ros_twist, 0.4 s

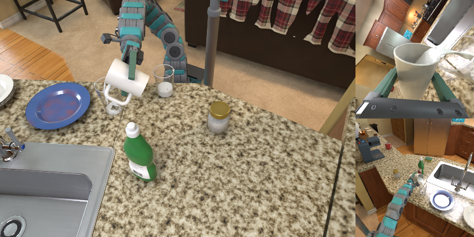R 543 139 1059, 84 52 -16, 11 -45 -89, 73. Camera 937 556 1570, -53 -34 -78, -50 87 -3

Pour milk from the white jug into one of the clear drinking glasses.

twist: {linear: {x: -0.001, y: -0.003, z: 0.005}, angular: {x: 0.08, y: 0.03, z: 0.00}}
gripper: {position: 0.063}
